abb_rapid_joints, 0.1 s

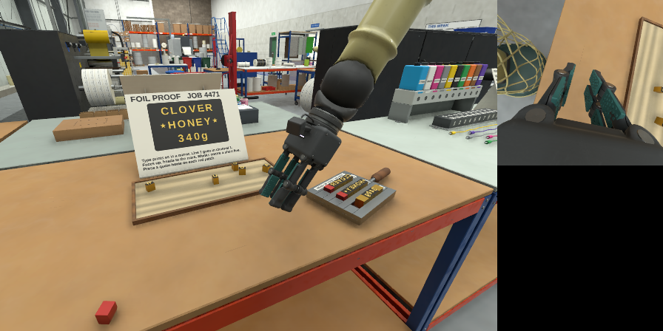R joints 142 35 5 139 41 -3 44, 498 -177 961, 12 53 -84, 97 -22 0, 28. Torso joints 706. Base. Camera 225 105 1210, 72 -55 -43, -61 -80 0
MoveAbsJ [142.3,35.0,5.1,139.2,40.8,-3.3,44.0], vmax, fine, tool0;
g_MoveTo 28.4;
Set_torso [706.3];
Set_base [0.0,0.0,0.0];

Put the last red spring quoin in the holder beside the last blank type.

MoveAbsJ [137.1,37.6,15.7,140.7,44.4,6.7,47.6], vmax, fine, tool0;
